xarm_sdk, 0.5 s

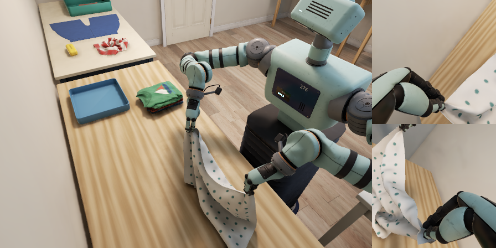R 484 -106 242, 7 5 -100, 76 64 9, 0, tips 9 31 105, 18 39 105, 4 44 106. L 482 196 256, 10 -2 -100, -97 21 -10, 0, tips 14 -35 104, 19 -44 106, 4 -36 102. Base. Camera 826 392 851, -39 -61 -69, -85 53 1
right.set_servo_cartesian([483.5, -106.3, 241.9, 174.8, 0.2, 130.0])
right.set_gripper_position(0)
right.move_thumb(9.1, 31.0, 104.9)
right.move_index(17.9, 39.2, 104.5)
right.move_middle(3.6, 44.3, 106.4)
left.set_servo_cartesian([481.9, 196.2, 255.5, -174.4, 0.1, -101.9])
left.set_gripper_position(0)
left.move_thumb(13.6, -35.4, 104.4)
left.move_index(18.6, -44.1, 106.1)
left.move_middle(4.0, -35.9, 102.5)
base.move(0.0, 0.0, 0.0)

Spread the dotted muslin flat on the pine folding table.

right.set_servo_cartesian([493.1, -117.8, 275.3, 172.1, 3.1, 129.0])
right.move_thumb(19.3, 74.5, 76.8)
right.move_index(13.1, 12.2, 86.1)
right.move_middle(4.5, 27.9, 96.3)
left.set_servo_cartesian([493.4, 192.5, 288.0, -170.0, 0.1, -101.9])
left.set_gripper_position(4)
left.move_thumb(19.6, -75.3, 75.5)
left.move_index(14.1, -13.1, 86.9)
left.move_middle(5.1, -26.6, 95.6)
